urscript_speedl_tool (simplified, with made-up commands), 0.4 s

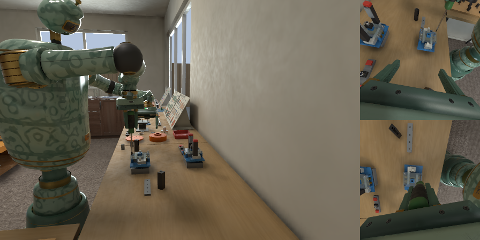R -216 216 945, 2 100 -5, -89 -1 -46, 29. L -184 277 1187, 8 71 -70, -99 0 -11, 100. Base. Camera 1216, 0 20 98, 100 -1 0

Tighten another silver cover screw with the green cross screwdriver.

right: speedl(in_tool([-0.005, 0.000, 0.001, 0.12, 0.01, -2.21]), a=5)
right: rq_move(255)
left: speedl(in_tool([0.000, 0.000, 0.000, 0.00, 0.00, 0.00]), a=5)
left: rq_move(23)
set_base([0.000, 0.000, 0.000])
